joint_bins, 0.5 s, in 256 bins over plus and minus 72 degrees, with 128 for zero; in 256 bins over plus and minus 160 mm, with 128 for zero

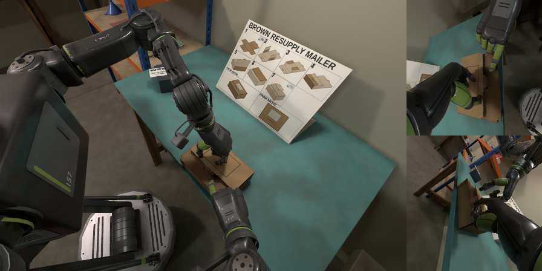R joints 69 64 -79 107 129 -43 -86, 447 -145 49, 32 37 -87, -16 93 33, 0, tips 33 78 94, 28 109 121, 6 40 64, -10 38 59, -22 38 54. L joints 100 21 -96 105 79 -69 54, 436 -23 90, -18 11 -98, -81 55 21, 24, tips 15 -20 124, 15 -74 125, 6 -44 74, -10 -40 66, -21 -39 59. Torso joints 354. Base. Camera 327 -287 591, 18 57 -80, 96 -27 3

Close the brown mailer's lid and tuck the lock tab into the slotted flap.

128 124 128 124 127 127 128 0 128 128 128 129 129 128 128 128 128 128 128 128 128 128 128 128 128 128 129 127 128 129 67 128 128 128 128 128 128 128 128 128 128 128 128 128 128 128 128 128 128 128
